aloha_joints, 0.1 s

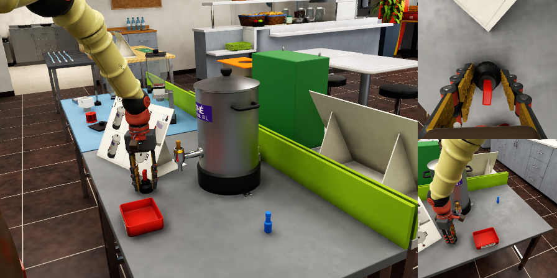R joints -27 55 27 62 0 35 -22, 651 316 30, 1 0 -100, 76 -65 0, 42. Torso joints 316. Base. Camera 125 -663 583, 59 72 -35, 76 -65 -4
[-0.471, 0.968, 0.469, 1.075, -0.003, 0.617, -0.388, 0.32, 0.316, 0.000, 0.000, 0.000]

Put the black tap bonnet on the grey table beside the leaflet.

[-0.471, 0.987, 0.470, 1.063, -0.006, 0.604, -0.386, 0.41, 0.316, 0.000, 0.000, 0.000]
